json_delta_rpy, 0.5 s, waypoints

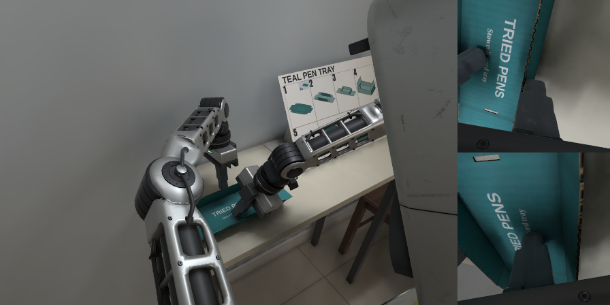R 460 45 17, 30 43 -85, -91 -14 -39, 0. L 542 51 44, -18 -2 -98, 97 13 -18, 0. Base. Camera 38 241 529, 76 -31 -58, -39 -92 -1

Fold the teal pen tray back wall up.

{"right": {"position": {"x": 0.1, "y": 0.1, "z": -10.9}, "rotation": {"roll": -0.5, "pitch": 0.6, "yaw": -0.1}}, "left": {"position": {"x": -5.9, "y": 10.0, "z": 11.2}, "rotation": {"roll": -0.6, "pitch": 1.2, "yaw": 0.0}}, "base": {"forward": 0.0, "left": -0.1, "turn_left": 0.0}}
